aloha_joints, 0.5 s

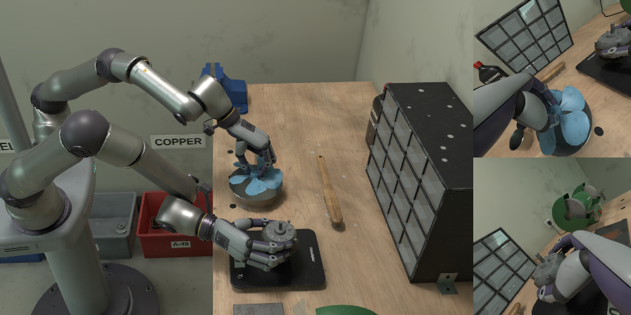R joints 14 34 111 17 -60 50, 638 -470 91, 97 13 -21, 16 -98 10, 71, tips 17 8 137, 26 94 138, 5 97 138, -15 92 134. L joints -44 65 52 -38 42 46, 623 -226 83, 1 -11 -99, -95 30 -4, 19, tips 16 -38 137, 25 -74 137, 6 -72 137, -11 -27 70. Camera 445 -1149 896, 11 77 -63, 99 -14 0
[-0.768, 1.142, 0.912, -0.665, 0.736, 0.809, 0.18, 0.016, -0.038, 0.137, 0.025, -0.074, 0.137, 0.006, -0.072, 0.137, -0.011, -0.027, 0.070, 0.250, 0.592, 1.943, 0.305, -1.052, 0.879, 0.67, 0.017, 0.008, 0.137, 0.026, 0.094, 0.138, 0.005, 0.097, 0.138, -0.015, 0.092, 0.134]

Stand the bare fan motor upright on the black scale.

[-0.760, 1.140, 0.966, -0.702, 0.690, 0.853, 0.04, 0.019, -0.073, 0.121, 0.023, -0.055, 0.131, 0.005, -0.055, 0.129, -0.011, -0.027, 0.070, 0.249, 0.589, 1.943, 0.306, -1.050, 0.877, 0.53, 0.021, 0.049, 0.129, 0.025, 0.073, 0.135, 0.005, 0.083, 0.135, -0.017, 0.086, 0.133]
